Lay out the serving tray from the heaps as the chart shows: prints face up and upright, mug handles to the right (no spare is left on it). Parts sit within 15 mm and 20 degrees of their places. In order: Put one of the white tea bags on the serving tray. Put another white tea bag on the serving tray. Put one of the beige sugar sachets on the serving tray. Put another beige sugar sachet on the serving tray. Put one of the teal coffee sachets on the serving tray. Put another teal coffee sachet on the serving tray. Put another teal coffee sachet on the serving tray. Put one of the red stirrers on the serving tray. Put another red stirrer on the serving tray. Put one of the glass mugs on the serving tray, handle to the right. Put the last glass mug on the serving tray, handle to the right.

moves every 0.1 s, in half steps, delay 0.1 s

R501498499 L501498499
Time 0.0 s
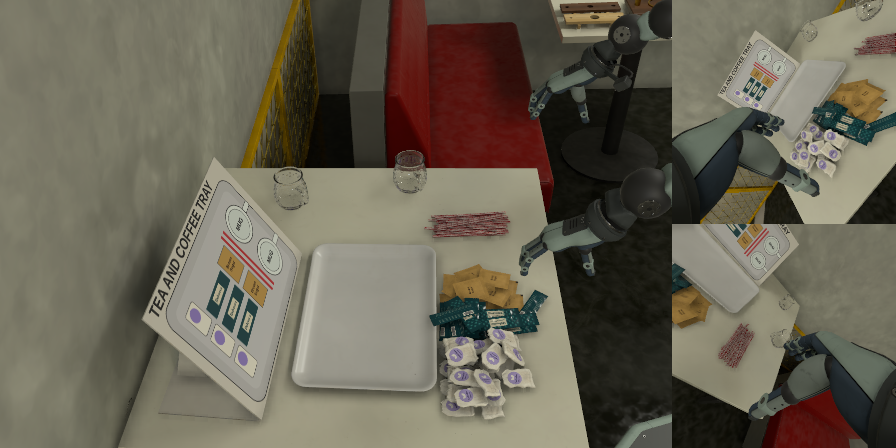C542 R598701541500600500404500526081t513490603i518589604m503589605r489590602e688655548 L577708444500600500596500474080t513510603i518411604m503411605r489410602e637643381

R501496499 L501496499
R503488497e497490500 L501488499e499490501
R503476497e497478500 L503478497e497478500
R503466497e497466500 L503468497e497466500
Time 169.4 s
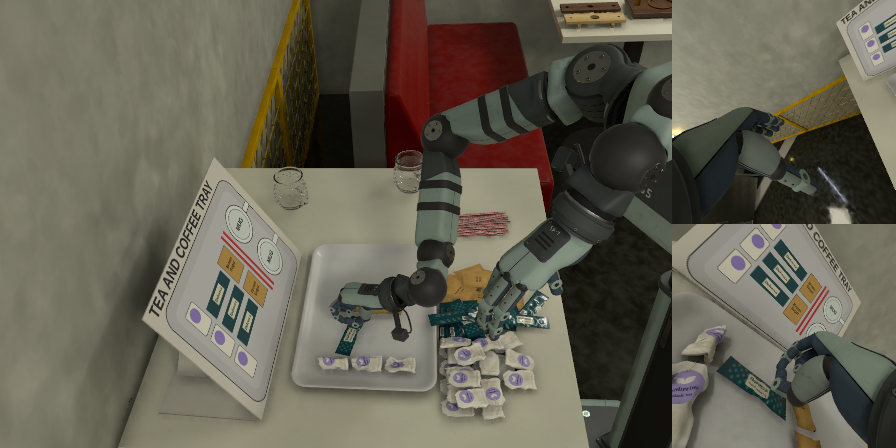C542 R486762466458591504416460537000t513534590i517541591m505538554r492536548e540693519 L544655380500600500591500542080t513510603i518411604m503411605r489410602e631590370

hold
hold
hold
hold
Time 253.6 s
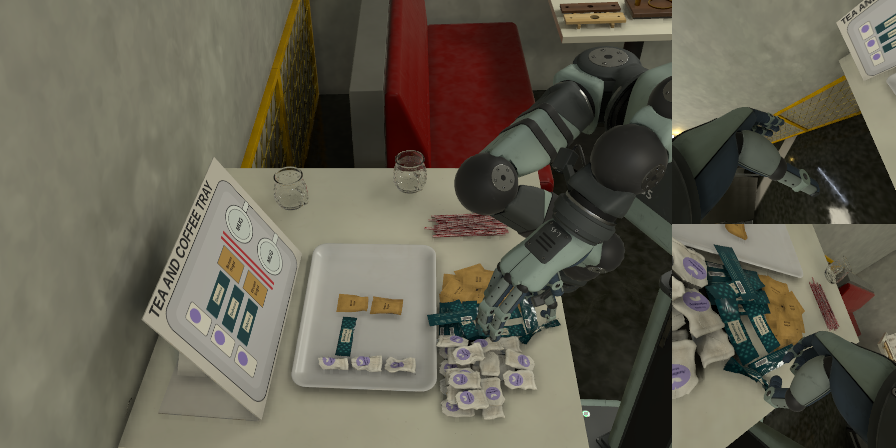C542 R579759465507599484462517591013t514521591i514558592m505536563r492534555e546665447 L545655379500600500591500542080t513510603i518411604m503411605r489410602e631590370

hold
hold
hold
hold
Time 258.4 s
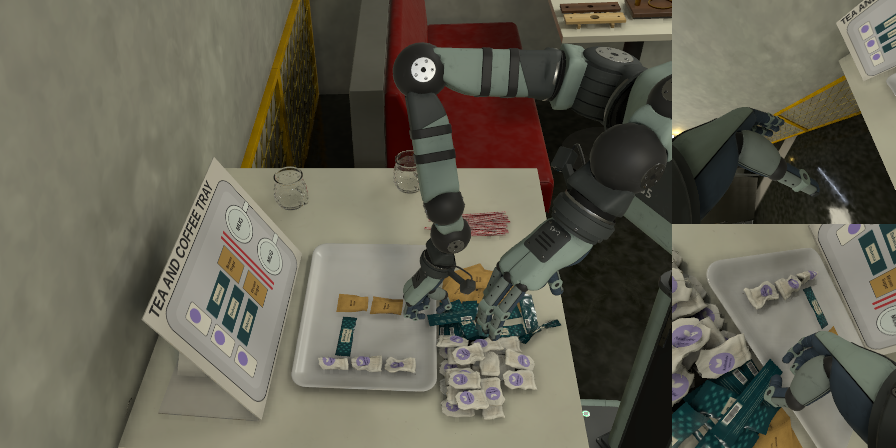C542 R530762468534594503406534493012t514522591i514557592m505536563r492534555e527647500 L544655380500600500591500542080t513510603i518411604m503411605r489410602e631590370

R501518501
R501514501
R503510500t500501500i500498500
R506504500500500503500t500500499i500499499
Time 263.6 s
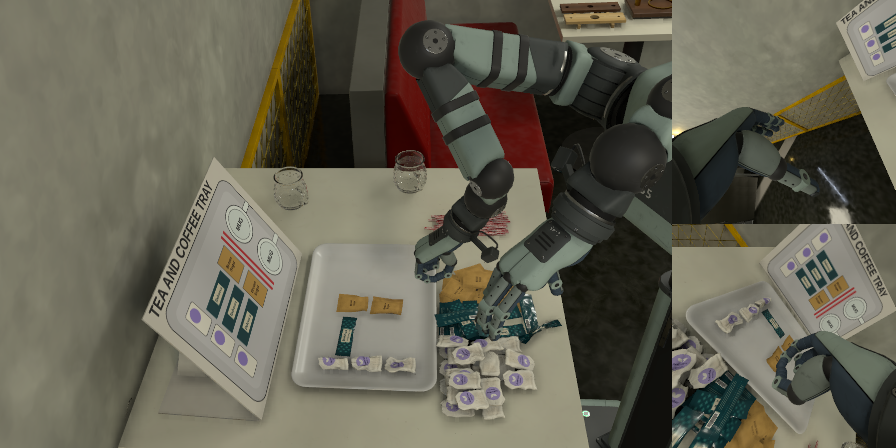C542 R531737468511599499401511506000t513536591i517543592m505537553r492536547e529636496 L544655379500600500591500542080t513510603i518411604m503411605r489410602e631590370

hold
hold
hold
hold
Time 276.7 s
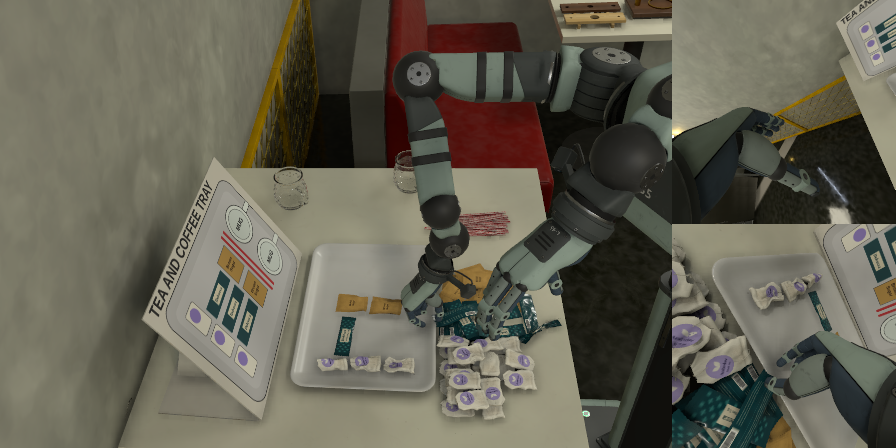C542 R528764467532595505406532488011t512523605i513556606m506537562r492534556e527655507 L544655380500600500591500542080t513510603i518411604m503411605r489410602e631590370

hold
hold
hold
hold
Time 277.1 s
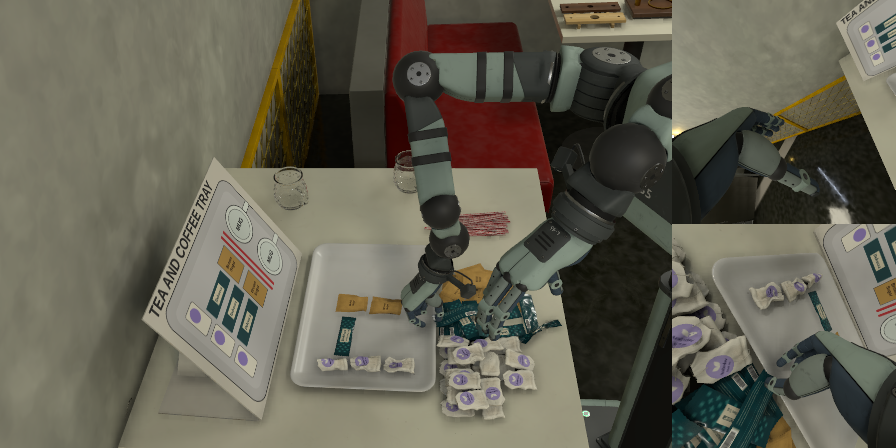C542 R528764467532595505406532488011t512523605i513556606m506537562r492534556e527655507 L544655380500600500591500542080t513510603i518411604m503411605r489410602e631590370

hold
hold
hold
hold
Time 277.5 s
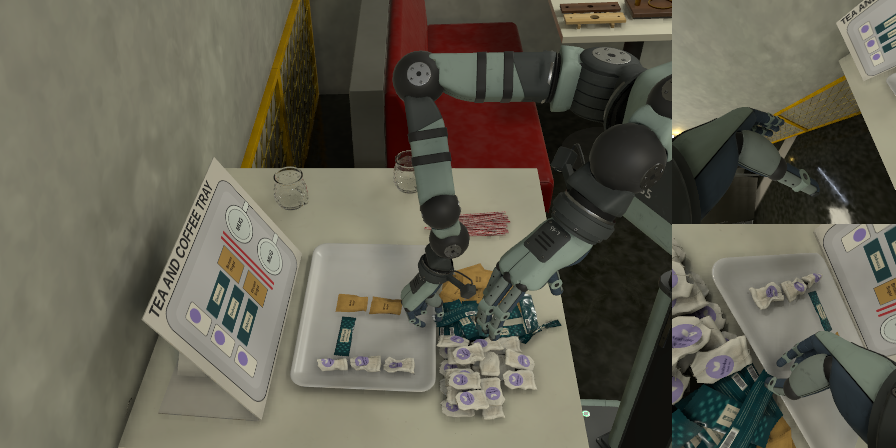C542 R528764467532595505406532488011t512523605i513556606m506537562r492534556e527655507 L544655380500600500591500542080t513510603i518411604m503411605r489410602e631590370

hold
hold
hold
hold
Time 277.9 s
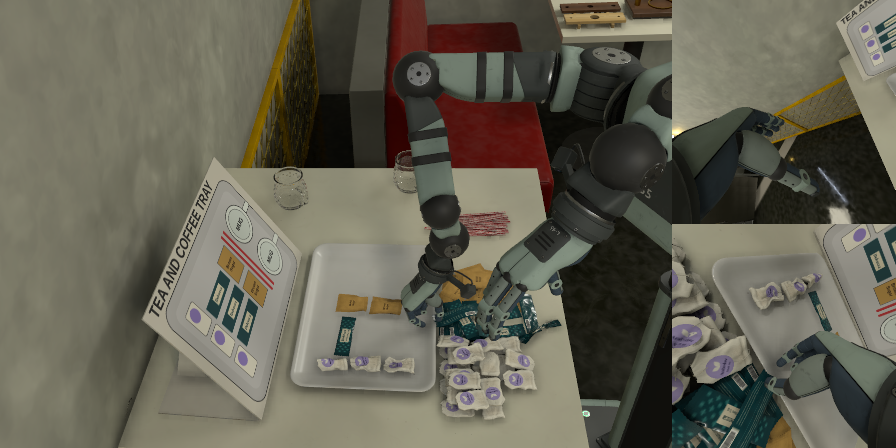C542 R528764467532595505406532488011t512523605i513556606m506537562r492534556e527655507 L544655380500600500591500542080t513510603i518411604m503411605r489410602e631590370

hold
hold
hold
hold
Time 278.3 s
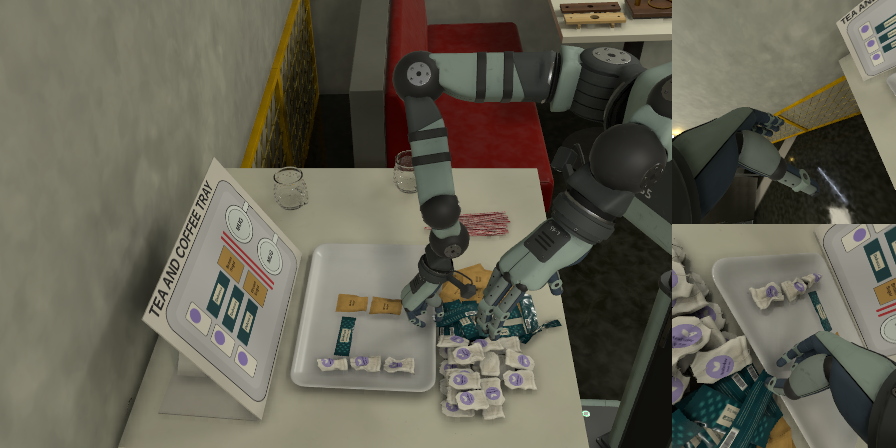C542 R528764467532595505406532488011t512523605i513556606m506537562r492534556e527655507 L544655380500600500591500542080t513510603i518411604m503411605r489410602e631590370

hold
hold
hold
hold
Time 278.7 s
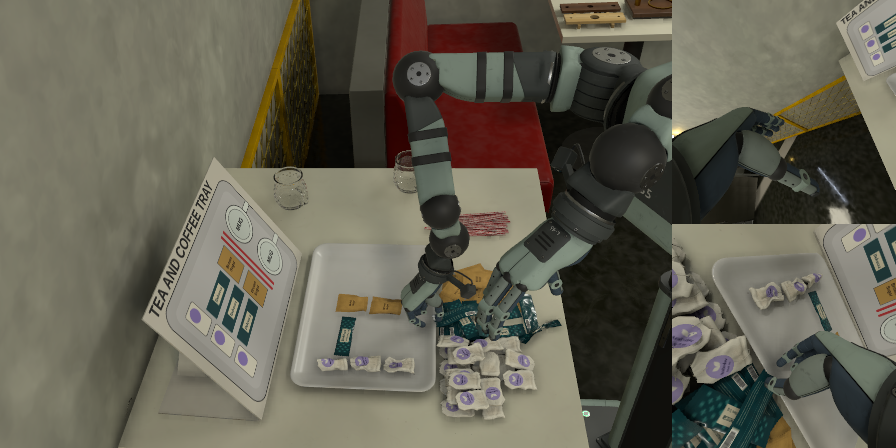C542 R528764467532595505406532488011t512523605i513556606m506537562r492534556e527655507 L544655380500600500591500542080t513510603i518411604m503411605r489410602e631590370

hold
hold
hold
hold
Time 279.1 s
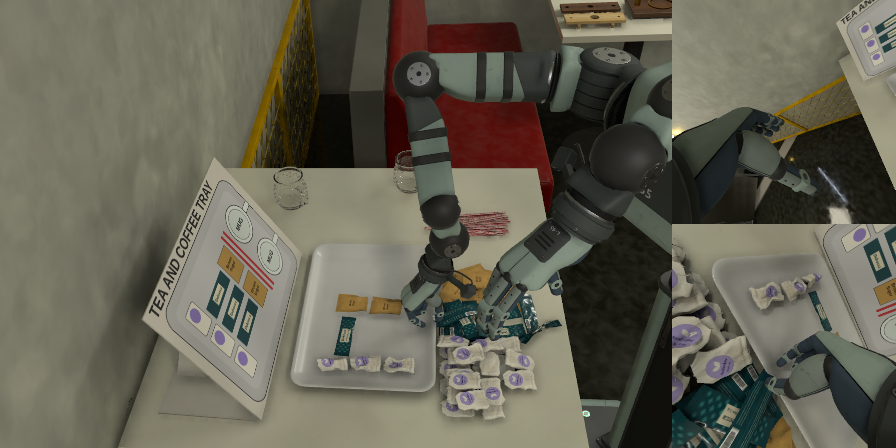C542 R528764467532595505406532488011t512523605i513556606m506537562r492534556e527655507 L544655380500600500591500542080t513510603i518411604m503411605r489410602e631590370

hold
hold
hold
hold
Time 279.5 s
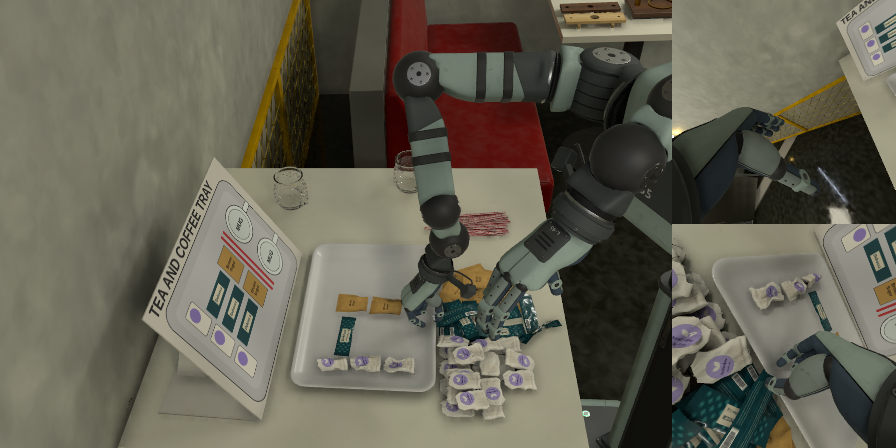C542 R528764467532595505406532488011t512523605i513556606m506537562r492534556e527655507 L544655380500600500591500542080t513510603i518411604m503411605r489410602e631590370

hold
hold
hold
hold
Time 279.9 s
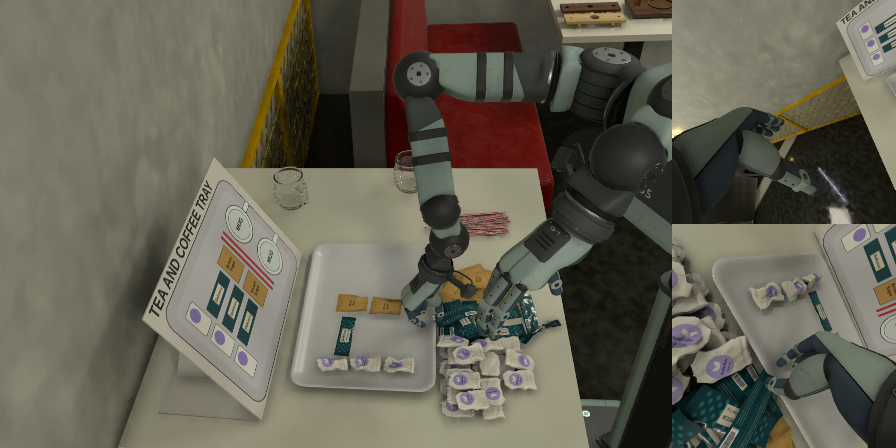C542 R528764467532595505406532488011t512523605i513556606m506537562r492534556e527655507 L544655380500600500591500542080t513510603i518411604m503411605r489410602e631590370

R500494500500498503500t500498500i500501500
R500490500498494507500
R508492503497492511500
R515496507498492513500
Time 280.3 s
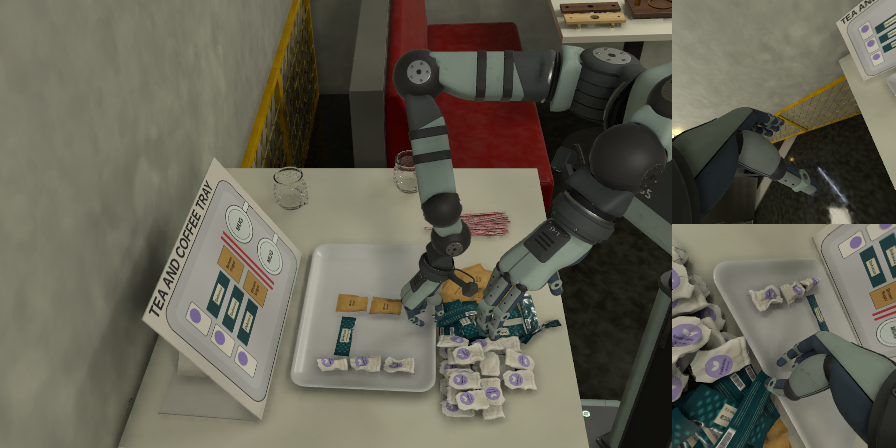C542 R528763467529596505405529485012t512522605i513557606m506537562r492534556e527654508 L544655379500600500591500542080t513510603i518411604m503411605r489410602e631590370

R514502506498496513500
R508506503497498511500t500503500i500497500
R506504500498500504500t500505499i500496499
R508500500500500497500t501509498i501492498m500500498r500500498
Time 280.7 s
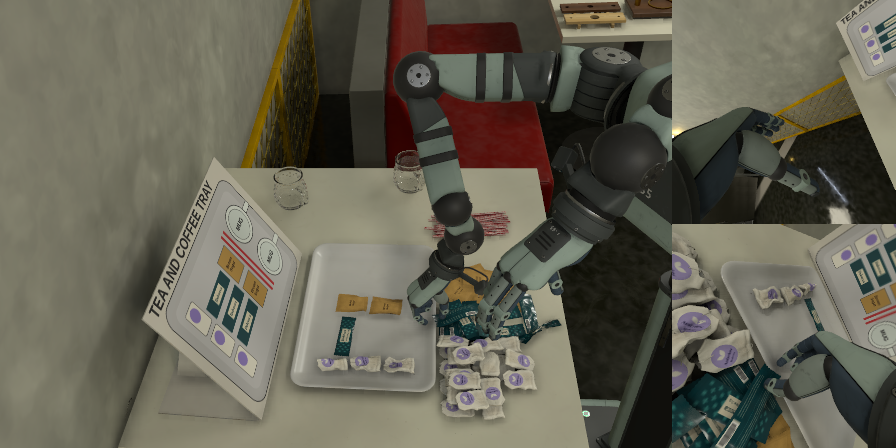C542 R530763468520598504404521482011t512522605i513556606m506537562r492534556e527656508 L544655380500600500591500542080t513510603i518411604m503411605r489410602e631590370

R508498500502500496500t500503500i500497500m499500500r499500500
R507498502t500501500i500498500
R506498500t500503499i500496499m500499500r500500499
R506500500500500506500t501507498i501493498m500500497r500500497
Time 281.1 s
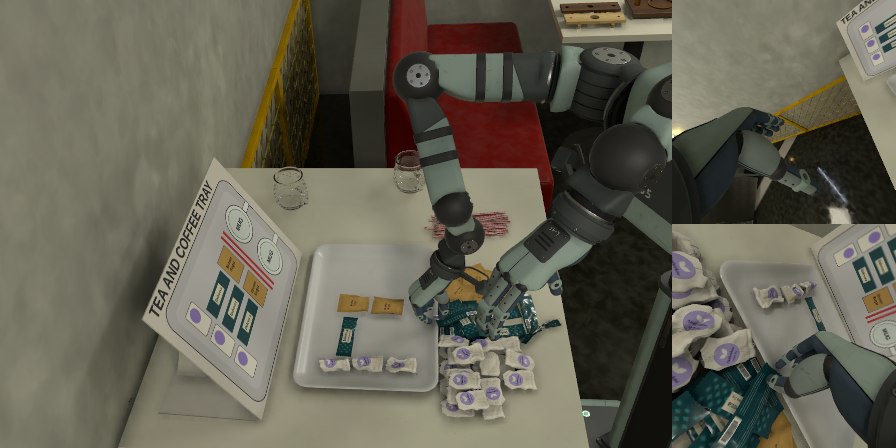C542 R531763468522597505404523482005t513527604i513552605m505537562r491534555e527655508 L544655380500600500591500542080t513510603i518411604m503411605r489410602e631590370

R507498502497500517500t501509497i502490497
R510496502495500524500t501504499i501495499m500500497
R510496502494500528500t500504499i500496499m500500497r500500498e502530493
R510496502495500530500t500504499i500497499r500500498
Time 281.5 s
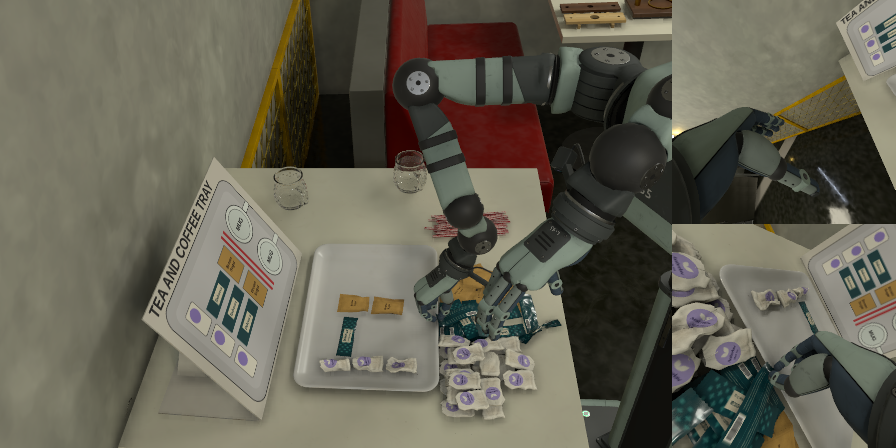C542 R532763468509600502402510481000t514532603i514546604m505537559r491534552e527658506 L544655380500600500591500542080t513510603i518411604m503411605r489410602e631590370

R511496503495500527500t500506498i501495498m500500497r500500498
R508496500494500520500r500501498
R506496500497500511500t500506498i501494498m500500498r500501498
Rm500500498r500501498
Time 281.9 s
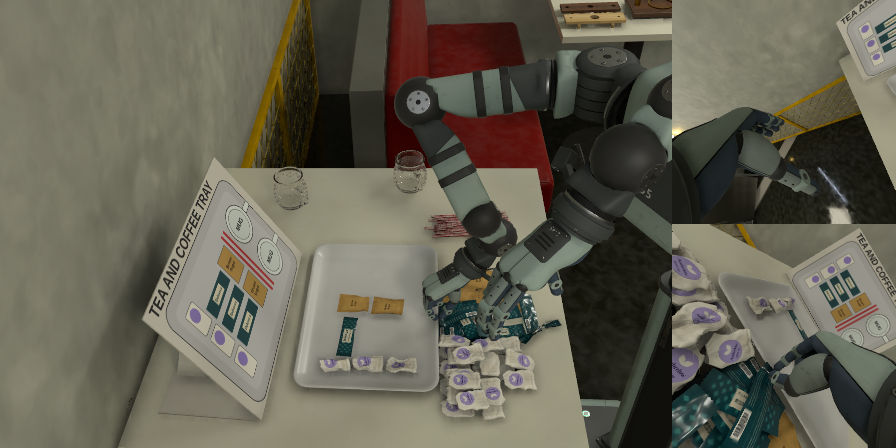C542 R533762468492600498402492482000t513532603i514546604m505537555r491534550e527666505 L544655379500600500591500542080t513510603i518411604m503411605r489410602e631590370

Rr500501498
Rt500507498m500501498
hold
Rr500501499
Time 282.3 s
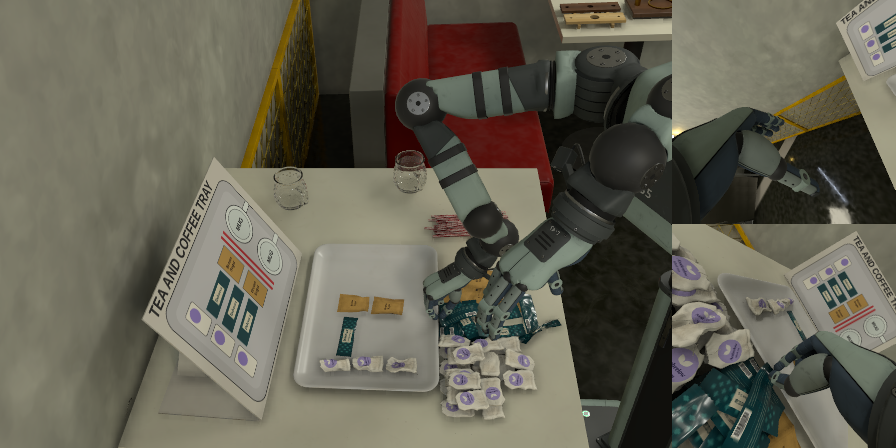C542 R533762468491600499402491481000t513532603i514546604m505537553r491535548e528668507 L544655380500600500591500542080t513510603i518411604m503411605r489410602e631590370

Ri501493498
hold
hold
Rt500508498i501493497
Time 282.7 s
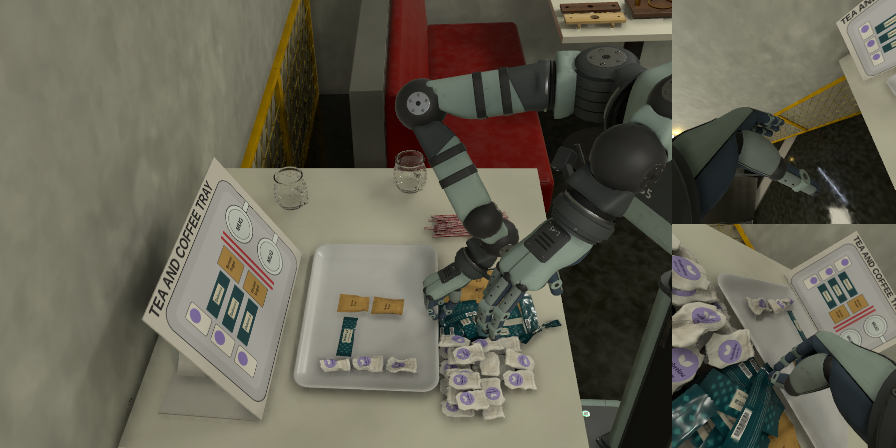C542 R533762468491600499402491481000t513532603i514546604m505538553r491536547e528668507 L544655380500600500591500542080t513510603i518411604m503411605r489410602e631590370

hold
hold
R504496499i502492497
R506496500t501508497
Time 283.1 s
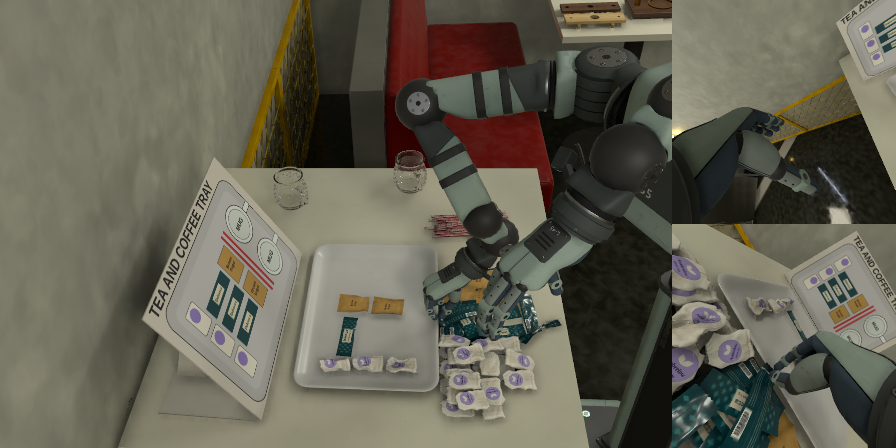C542 R533762468491600499402491481000t513533603i514546604m505538553r491536547e528668507 L544655380500600500591500542080t513510603i518411604m503411605r489410602e631590370

R504496502
R503494500i501491497
hold
hold
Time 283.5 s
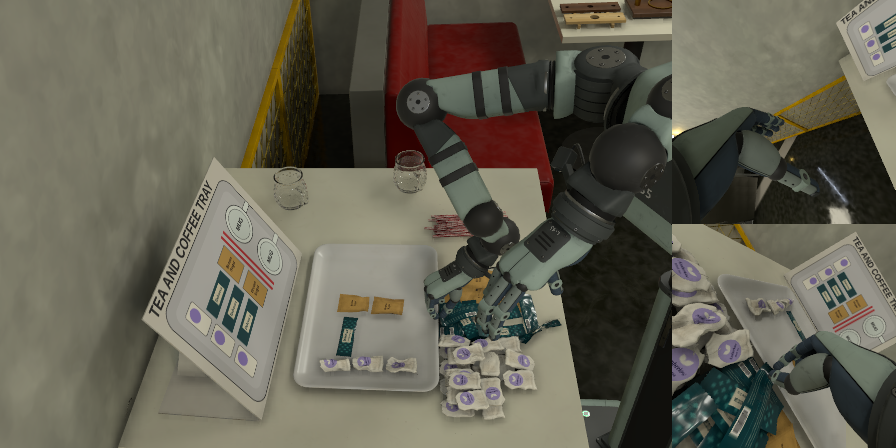C542 R533761468491600499402491481000t514533603i515546605m505538553r491536547e528669509 L544655380500600500591500542080t513510603i518411604m503411605r489410602e631590370

R503498500
hold
hold
hold
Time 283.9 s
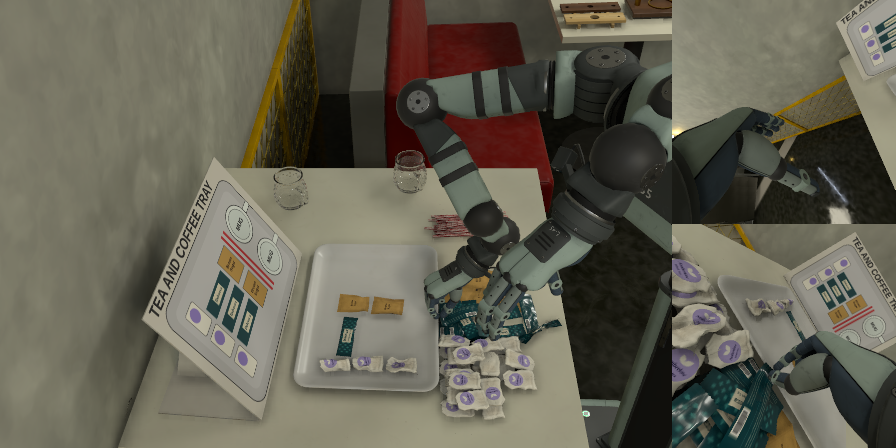C542 R533761468491600499402491481000t513533603i514546605m505538553r491536547e528669509 L544655380500600500591500542080t513510603i518411604m503411605r489410602e631590370

hold
hold
hold
hold
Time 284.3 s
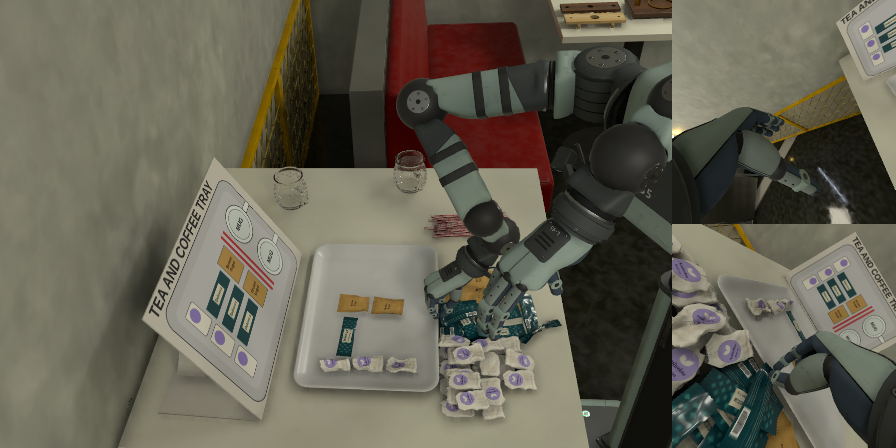C542 R533761468491600499402491481000t513533603i514546605m505538553r491536547e528669509 L544655380500600500591500542080t513510603i518411604m503411605r489410602e631590370

Re498496486
Re494492464
R504498499e491490447
Re493488440
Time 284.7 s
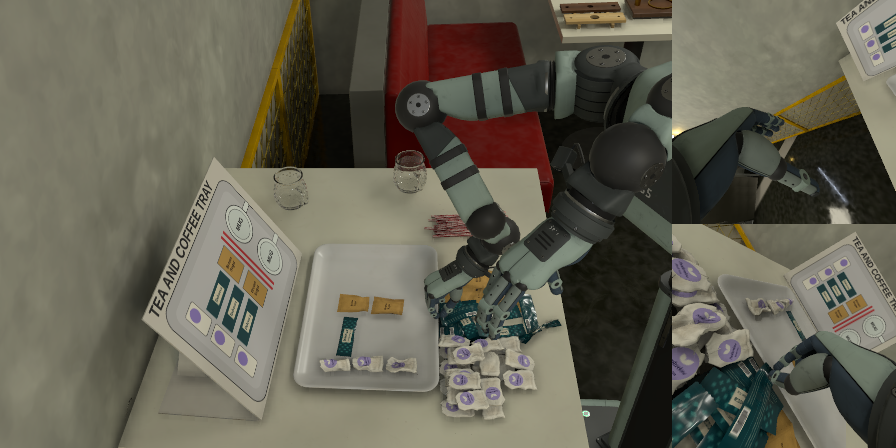C542 R533761468491600498402491481000t513533603i514546605m505538553r491536547e528668506 L544655380500600500591500542080t513510603i518411604m503411605r489410602e631590370

Re495486436
Re497484433
Re500482431
Re505480427
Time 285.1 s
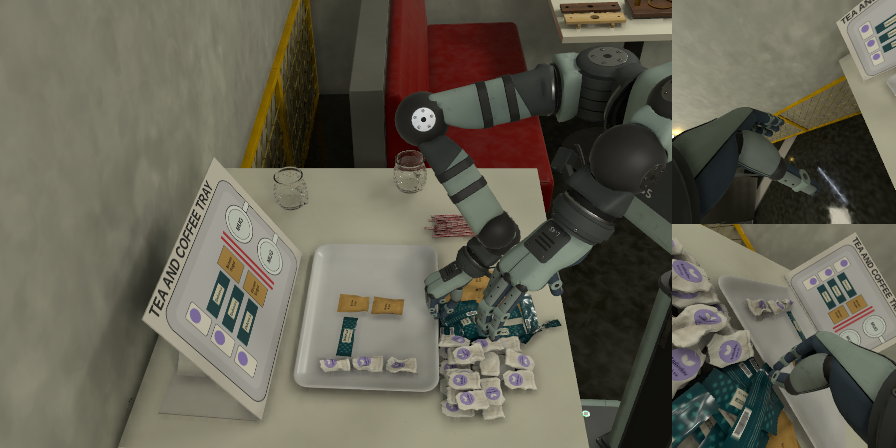C542 R533761468492600498402491481000t513533603i514546605m505538553r491536547e527665493 L544655379500600500591500542080t513510603i518411604m503411605r489410602e631590370

Re510480424
Re516482421
R503494500e516484432
R503484500e512484464
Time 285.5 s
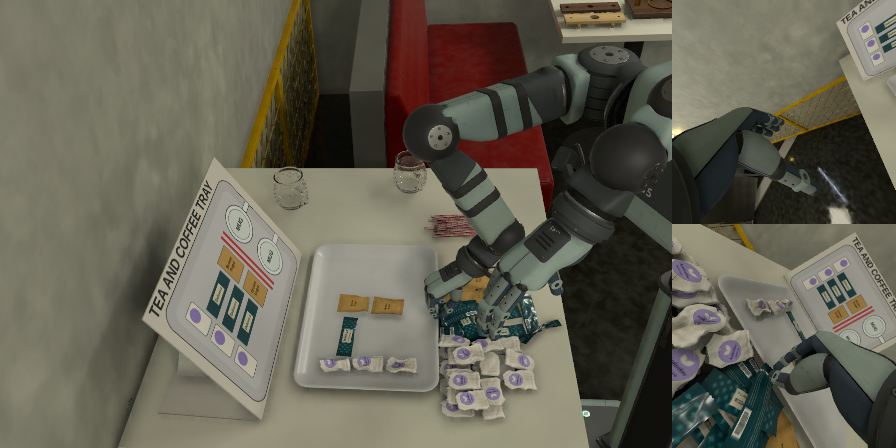C542 R533761468491600498402491481000t513533603i514546605m505538553r491536547e529662476 L544655379500600500591500542080t513510603i518411604m503411605r489410602e631590370

R503476500e505482485
R504476502501502499500
R501470501502506496500
R500458500502510493500
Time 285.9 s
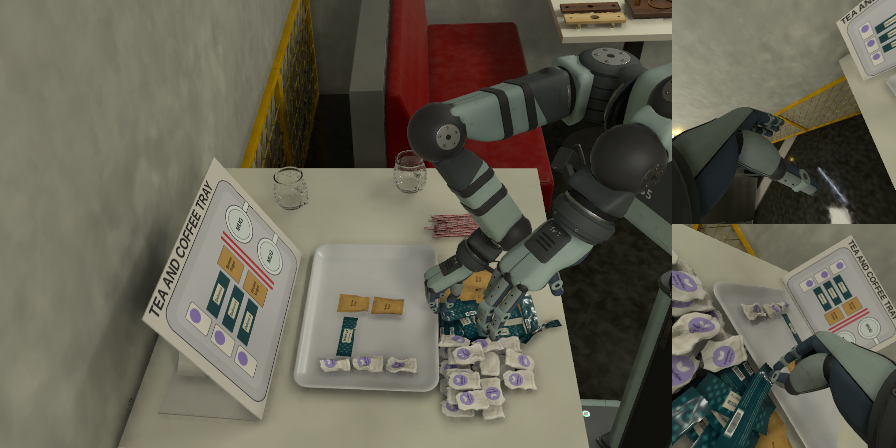C542 R533757468492600499402492482000t513533603i514546605m505538553r491536547e531658471 L544655379500600500591500542080t513510603i518411604m503411605r489410602e631590370

R499448499500512492500
R497444497500514489500
R497444497500516489500
R499446499500514489500
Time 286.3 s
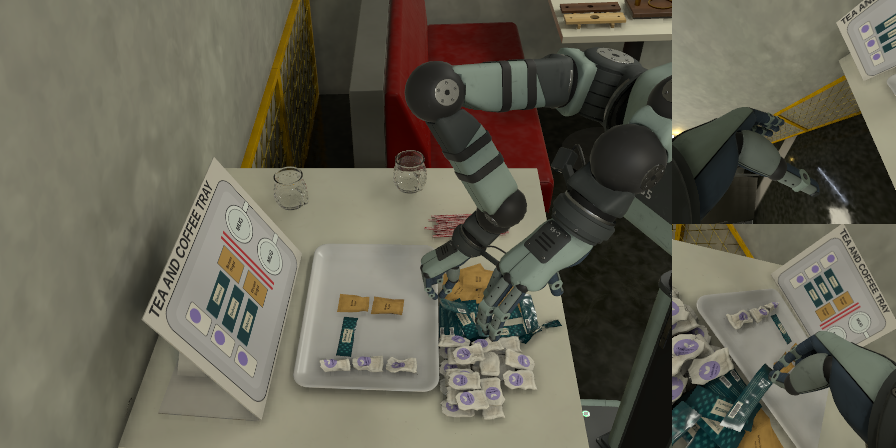C542 R532745468499600500400499492000t513532603i514546605m505538553r491536547e530643477 L544655379500600500591500542080t513510603i518411604m503411605r489410602e631590370

R499452499500512489500
R499462499502510490500
R499474499502508496500
R500486500
